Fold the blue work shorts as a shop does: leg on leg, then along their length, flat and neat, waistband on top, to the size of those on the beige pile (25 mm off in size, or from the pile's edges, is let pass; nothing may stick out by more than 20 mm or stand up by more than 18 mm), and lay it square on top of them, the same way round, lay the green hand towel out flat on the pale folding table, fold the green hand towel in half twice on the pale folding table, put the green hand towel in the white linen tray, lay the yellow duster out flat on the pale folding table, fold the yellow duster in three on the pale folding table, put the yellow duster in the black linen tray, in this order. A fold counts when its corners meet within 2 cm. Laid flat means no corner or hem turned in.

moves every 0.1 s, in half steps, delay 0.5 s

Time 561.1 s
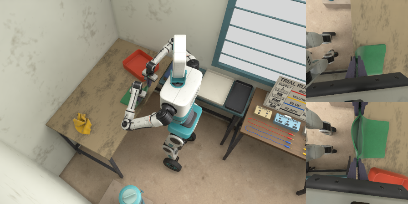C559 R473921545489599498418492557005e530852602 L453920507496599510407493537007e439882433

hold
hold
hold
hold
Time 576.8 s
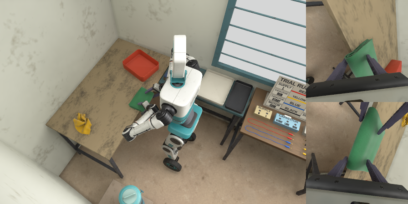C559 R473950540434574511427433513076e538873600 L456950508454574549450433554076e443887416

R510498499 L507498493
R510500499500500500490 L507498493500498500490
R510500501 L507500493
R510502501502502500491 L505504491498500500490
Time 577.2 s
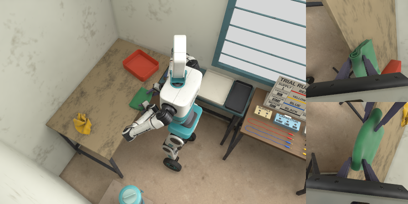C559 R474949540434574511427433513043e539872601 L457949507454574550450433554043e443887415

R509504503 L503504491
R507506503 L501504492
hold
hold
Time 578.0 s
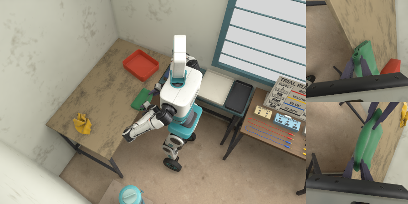C559 R476948539433574511428432513023e540873601 L459948505455574550449433554024e443888414

R503506506501502496490
hold
hold
R503496506 L497496494
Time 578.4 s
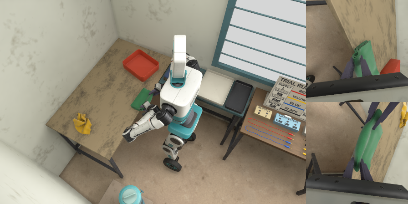C559 R477948539433573511428432513021e540873601 L459948505455574550449432553023e443888414

R501488504 L495486497
R497482505 L492480499e491486507
R495476505 L490476501
R491474507 L490474501
R491472507500500500500 L488472504
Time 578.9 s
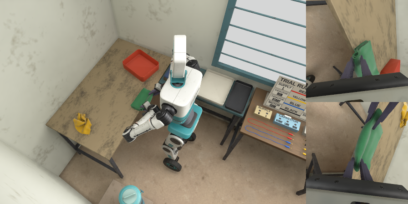C559 R477948539433574511427432513021e540873601 L460948505455574550449433553023e443888414

R491470507500500498500e495472509 L488470504498500498500
R489470508499500494500 L486470504497500496500
R485466508497500494500 L482468505495500497500
R483464511497500494500 L483466507495500495500
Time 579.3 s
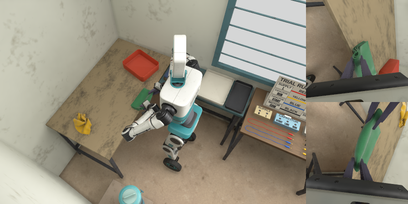C559 R476943539434574511427433513021e539870602 L459943506455574550449433554023e442885415

R482462513499500492500 L481462509497500494500
R480462513499502492500 L477460509497498494500
R476460514497502494500 L473458510495498495500
R476460514497500494500 L475460510495500497500
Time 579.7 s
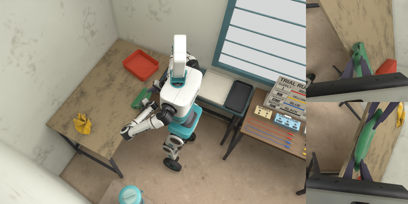C559 R473937541436576510425435514021e538864604 L456937507457576549447435555023e439881416

R485474510 L483474507498500498500
R495490505
hold
hold
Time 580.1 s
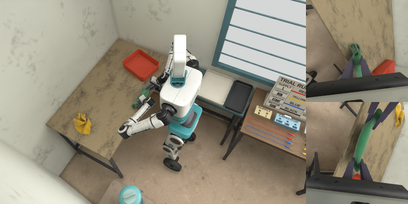C559 R469929543439579508422439516021e538856605 L452929509460579547444439556023e436875417

hold
hold
hold
hold
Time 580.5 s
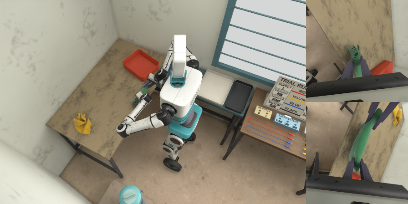C559 R466925544441580507421441516021e538853606 L449924510462580546443441557022e435872417

hold
hold
hold
hold
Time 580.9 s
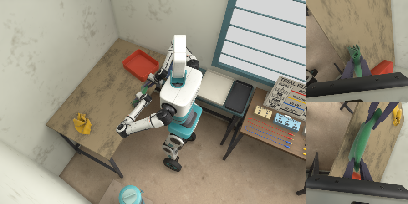C559 R466924544441580507421441516021e538853606 L449924510462580546443441557023e435872417

hold
hold
hold
hold
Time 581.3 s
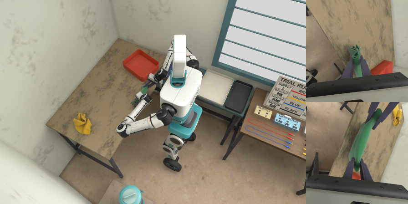C559 R466924544441580507421441516021e538853606 L449924510462580546443441557023e435872417

hold
hold
R493474507499500494500 L490474503497500496500
R485448510497500490500e499448504 L483448507495500493500
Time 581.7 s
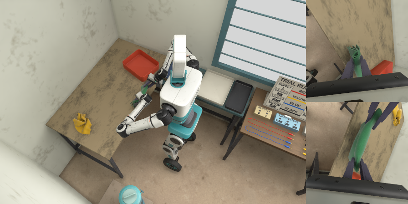C559 R466924544441580507421441516021e538853606 L449924510462580546443441557023e435872417

R482436513494500489500 L477436509493500491500
R482436515497500490500 L477438509495500491500e484450513
R480436515497500490500 L479438509495500491500
R480436513497500490500 L479438509495500491500
R480436513496502488500 L479436509493500491500
R482436513496500488500 L479436509493500493500
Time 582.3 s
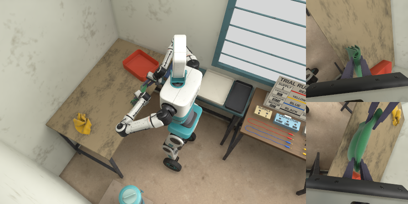C559 R465919545443582506419443517021e538848606 L448919511465582545441443558022e433869418

R481436511495500491500e497460494 L479436509495500493500
R483442511495500491500 L481442507495498493500
R489464508 L486464504497498494500
R496488503 L494488503500500498491
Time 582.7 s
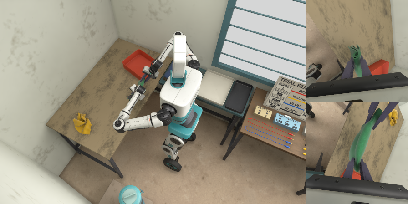C559 R460904548450587502415451519021e539837606 L443904514472587541437451560022e430857421

L498498500500500502491
L500498498500500502491
L500500500500500500492
L498500500500500500493
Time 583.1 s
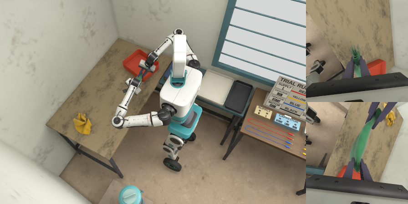C559 R456891550457590498412458521021e538830605 L439891516477590537434458562019e429850424

R500500502 L500500500500500500494
L500500498500500500494
L500500498498500500494
L500500498498500500494
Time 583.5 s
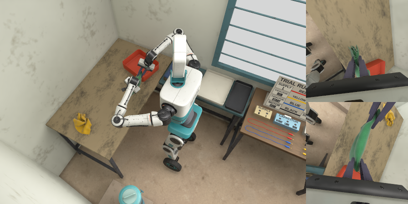C559 R456890550457590498412458521021e538830605 L439890516478590538434458562013e429850424

hold
hold
B499500498
B498500492
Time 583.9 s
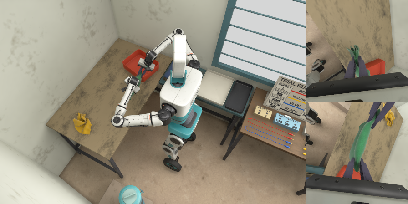C559 R456890550457590498412458521021e538830605 L439890516478590538434458562011e429850424

B497500485
B495500478
L500500500 B493500471
L500500500500500502500 B492500464
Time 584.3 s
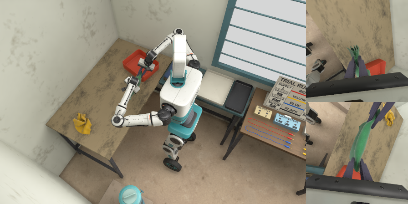C559 R456891550457590498412458521021e538830605 L439890516478590537434458562011e429850424

B491501458
R503500504502500500491 L500500500 B489501453
R502500502502500500492 B488501447
R502498502500500500492 B487500442
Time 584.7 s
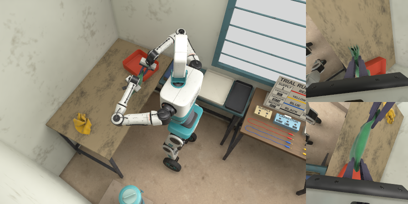C559 R462891554457590501413458526020e549830604 L443890521480590538437458566011e428850431

R502500502500500498492 L500500500 B486500437
R503500504500502498493 B485501433
R502498502500502500493 B484502428
R502498500502500500493 B483501425
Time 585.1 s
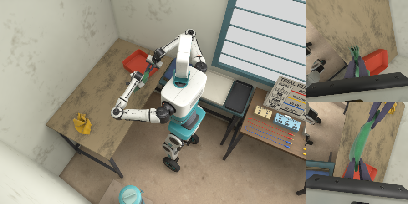C559 R477891562457590507417458537016e571830600 L454890532485590541446458573011e427850445

B482501422
R503500504500502500500 B482501420
B482502418
B481502417
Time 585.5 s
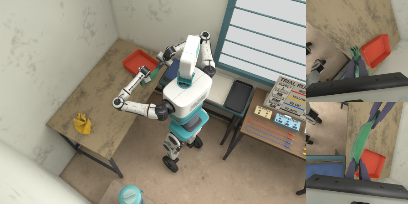C559 R501891570460590514426458553013e601830589 L472890545493590543462458582011e429850466

B481501416
B481501415
B481501416
B481502417
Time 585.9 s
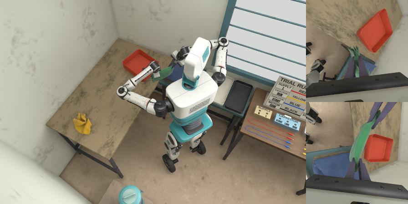C559 R532891574464590524440458568013e634830568 L498890556504590544482458589011e437850490

B482502419
B482501421
L498500500 B483501424
B484501427
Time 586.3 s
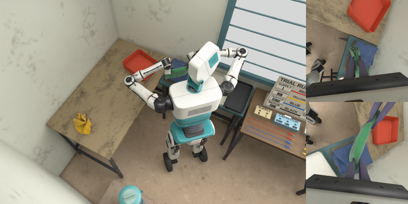C559 R564891569471590532460458581012e662830537 L527890561515590541505458590011e452850513

B485501430
B485501434
R502500500 B486501439
L496500501 B487501445
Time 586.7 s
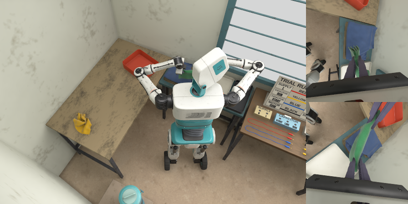C559 R593891557480590538481458589012e680830503 L555890558524590536527458586011e470850530

B489500450
B490500455
R502500502 B491500461
L496500501 B493500468
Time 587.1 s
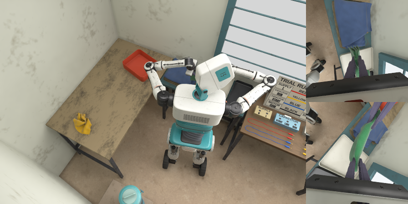C559 R615891542488590542499458591012e688830472 L578890551531590531544458579011e488850540

B495500475
B496501482
R502500500 B497500488
R500498500 L494500503
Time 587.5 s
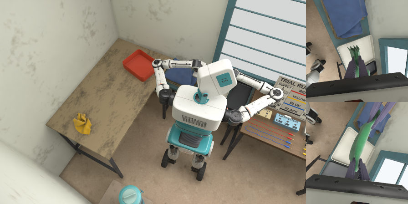C559 R628891528494590543513458590012e691830450 L593890543535590526556458572011e502850545

L496500503
R502500502
hold
hold
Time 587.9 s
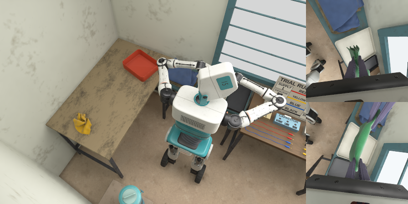C559 R634891522497590543519458589012e690830440 L600890538537590523560458567011e508850547

R502500498500500500500
R502500500
hold
hold
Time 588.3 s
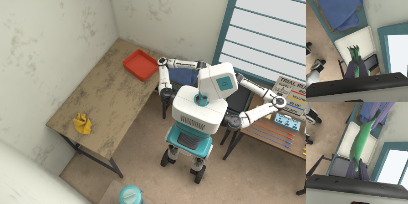C559 R634890521498590543519458589012e690830441 L600890538537590523561458567011e508850546

hold
R500500500500500500500 L500500500500500500500
hold
hold
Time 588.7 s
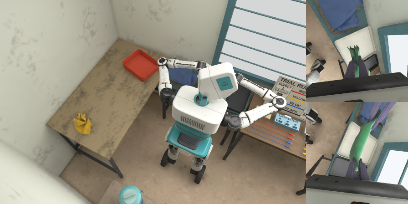C559 R634891521497590543519458589012e691830440 L600890538537590523561458567011e508850546

hold
hold
hold
hold
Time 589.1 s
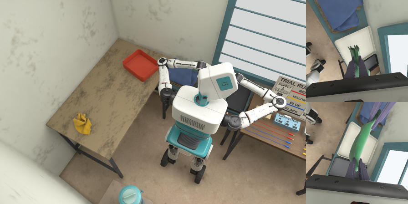C559 R634891521497590543518458589012e691830440 L600890538538590523560458568011e508850546

hold
hold
hold
hold
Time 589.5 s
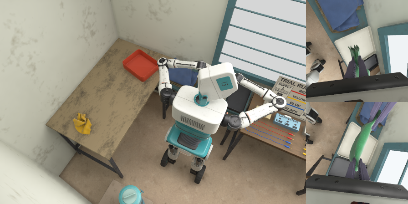C559 R634891521497590543518458589012e691830440 L600890538538590523560458568011e508850546

hold
hold
hold
hold
